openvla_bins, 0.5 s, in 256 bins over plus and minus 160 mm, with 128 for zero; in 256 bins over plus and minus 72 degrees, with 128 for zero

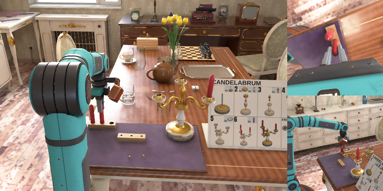R -198 60 1225, 0 89 46, 16 -45 88, 19. Camera 730, 0 -89 -46

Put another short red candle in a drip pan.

149 64 85 128 128 128 1
